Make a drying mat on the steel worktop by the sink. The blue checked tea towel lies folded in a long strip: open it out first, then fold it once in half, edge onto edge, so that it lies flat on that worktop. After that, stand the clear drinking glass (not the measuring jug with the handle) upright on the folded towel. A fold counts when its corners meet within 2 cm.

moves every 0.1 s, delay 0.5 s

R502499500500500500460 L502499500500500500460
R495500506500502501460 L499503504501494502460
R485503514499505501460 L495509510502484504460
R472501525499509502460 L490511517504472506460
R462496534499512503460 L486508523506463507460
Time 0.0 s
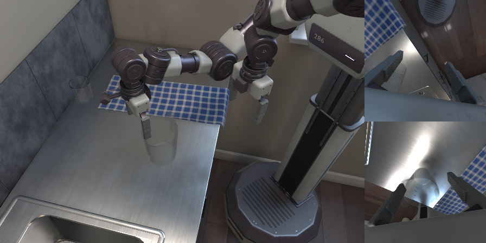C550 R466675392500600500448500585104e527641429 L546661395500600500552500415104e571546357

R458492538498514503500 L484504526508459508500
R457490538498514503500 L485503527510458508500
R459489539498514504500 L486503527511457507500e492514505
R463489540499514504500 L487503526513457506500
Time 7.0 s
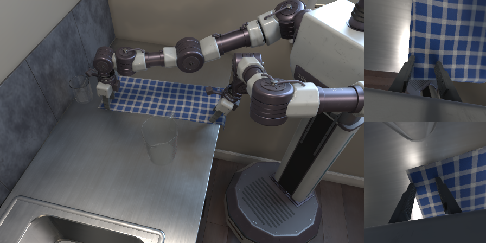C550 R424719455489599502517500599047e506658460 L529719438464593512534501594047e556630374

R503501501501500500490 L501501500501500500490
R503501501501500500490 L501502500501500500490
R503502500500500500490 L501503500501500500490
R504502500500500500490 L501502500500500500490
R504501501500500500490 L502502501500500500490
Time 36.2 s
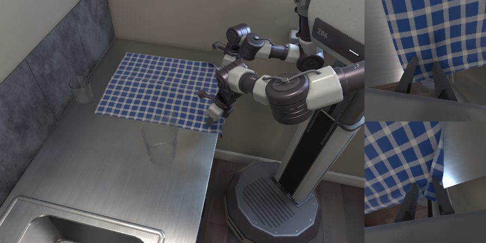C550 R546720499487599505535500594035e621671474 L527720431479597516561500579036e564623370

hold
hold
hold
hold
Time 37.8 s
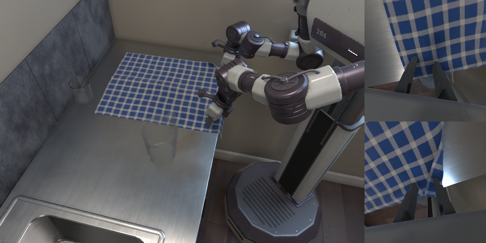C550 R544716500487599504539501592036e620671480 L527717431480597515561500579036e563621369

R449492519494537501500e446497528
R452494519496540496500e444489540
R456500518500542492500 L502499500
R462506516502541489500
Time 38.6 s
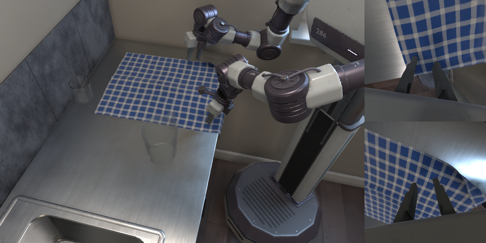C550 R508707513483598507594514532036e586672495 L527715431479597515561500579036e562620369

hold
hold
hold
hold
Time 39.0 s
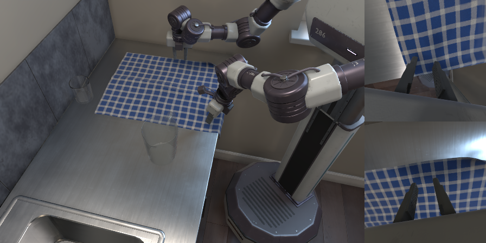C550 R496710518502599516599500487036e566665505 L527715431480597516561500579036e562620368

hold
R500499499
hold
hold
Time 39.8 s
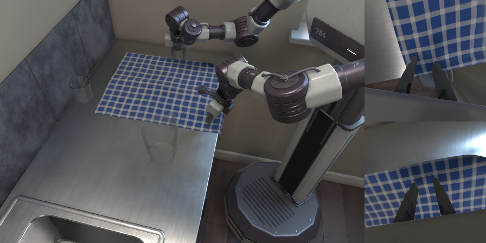C550 R495710518503599517599500485036e563664505 L527715431480597516561500579036e562620368

R501516500 L502505500
R501520499 L503507499
R500519499500500500500 L502507499
R501515499 L502506499
R501510499 L502506500
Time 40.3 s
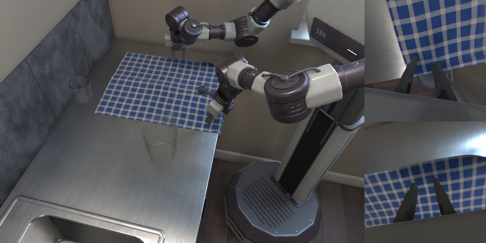C550 R495710518502599517599500485036e563664504 L527715431480597516561500579036e563620368

R502506500 L502506500
R501505500 L502506500
R502505500 L501504499
R502506500500500500490 L501504499500500500490
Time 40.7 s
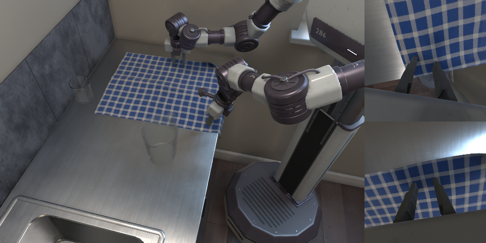C550 R495718518503599516599500484036e563667498 L527718431480597515561500579036e563622369

R502506500500500500490 L501505500500500500490
R501506500500500500490 L500505499500500500490
R501505500500500500495 L500505499500500500493
R501506500500500500490 L500505499500500500490
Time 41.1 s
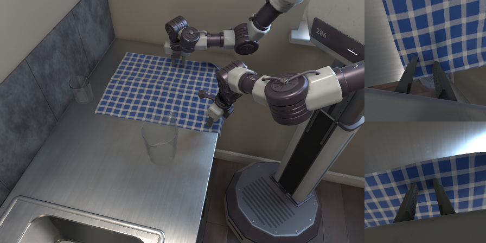C550 R495720518502599516599500484036e562667496 L527720431479597516561500579036e564623370

hold
R502506501501500500492 L501504499500500500493
L501505499
L501505499499500500495
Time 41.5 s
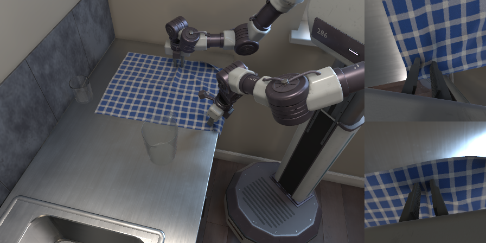C550 R495721518502599516599500484021e562667496 L527720431479596516561500579022e564624370

R502506500500500500495
L501505499
L501505499500500499500
hold
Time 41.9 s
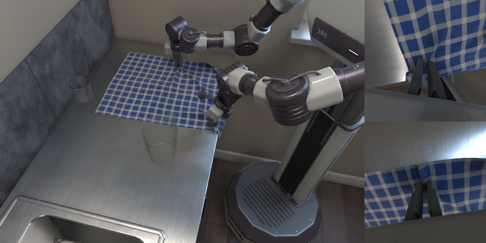C550 R495721518502599516599500484005e562668495 L527721431479596516561500579006e564624370

hold
R506503498500499499500 L509501499501499500500
R510500496500497499500 L518499499501497499500
R517498492500495499500 L529497498501495499500
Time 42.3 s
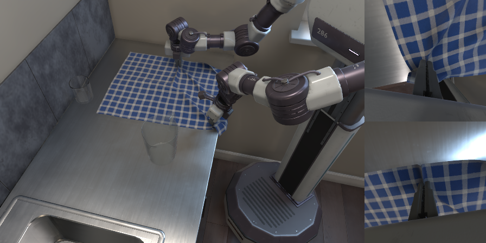C550 R495722518502599516599501484002e562668495 L527721431479596516562501579002e564624370

R521497489500494500500 L536496498502494499500
R523497488499494500500 L541496498503494499500
R521497488499494500500 L540497498503494498500
R519498488499494500500 L539499498502494498500
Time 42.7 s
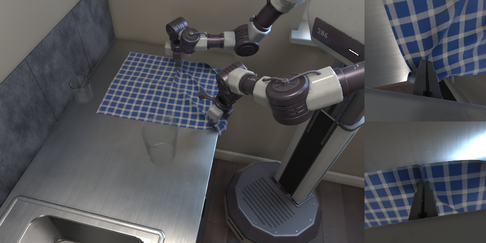C550 R495722518502599516599501485002e564668496 L529721431479596516561500579002e564625368

R518500489500493499500 L537501499502494498500
R516500491500494499500 L532501499501495499500
R514500493500496500500 L526500499501497499516
R509499496 L516498499501498499500
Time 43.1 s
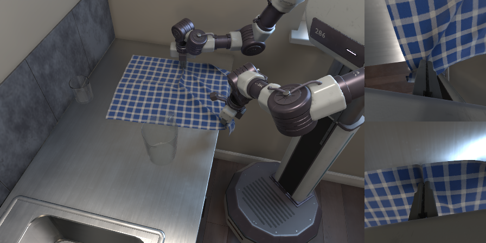C550 R503721514501599516600500493002e573670498 L542720431480596518554496584002e567628361

R504499498500499500500 L507496499500499499532
L502494499500500500500
L501490499
L501477499
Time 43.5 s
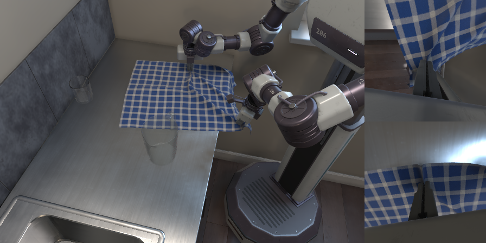C550 R508721510500599516600500501002e579670499 L555720430480596518548493588002e570632359

L500466500501502500500
L489471501502508500500
L475482501503516501500
L459487501505524502500
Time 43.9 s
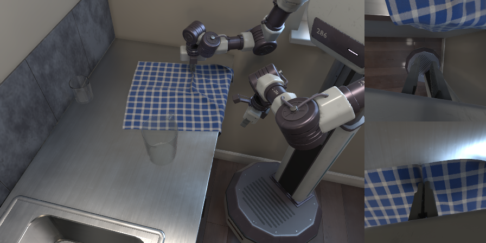C550 R510721509500599516600500503002e581670500 L559718430481596519546492588032e570632358

L449487501507530504500
L443491501508532507500
L443497502509533509500
L444505502510532510500
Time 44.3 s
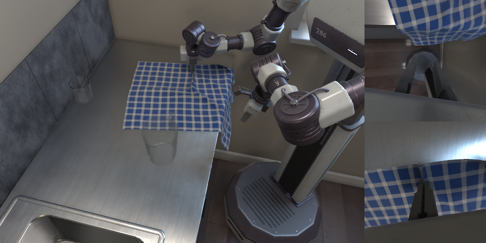C550 R510721509500599516600500503002e581670500 L556708430482596522553491584036e567624355

L445511502510531511500
L453512501508526511500
L464509501507520510500
L480505500504511506500
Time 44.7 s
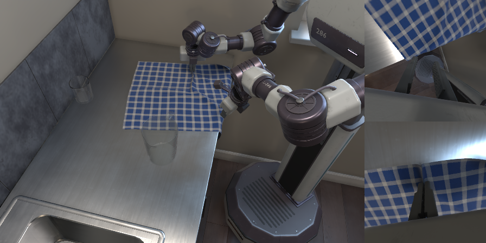C550 R510721509500599516600500503002e581670500 L538704430487593534579489560036e566618351

hold
hold
L502499499500500501500
hold
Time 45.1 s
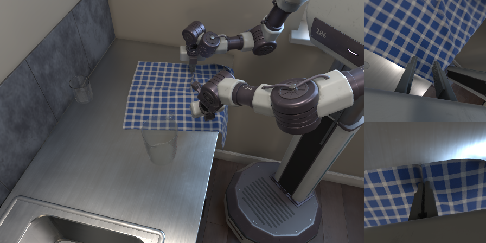C550 R510721509500599516600500503002e581670500 L516708431494586550598495521036e563617360

hold
hold
hold
L503499500
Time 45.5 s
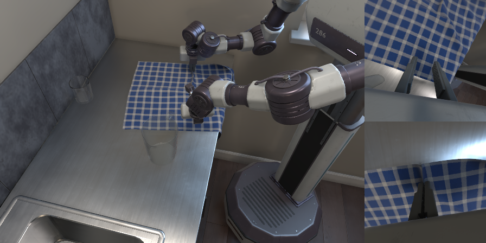C550 R510721509500599516600500503002e581670500 L510709432494584554599500511036e562617365

R502498500
L503499500
hold
hold
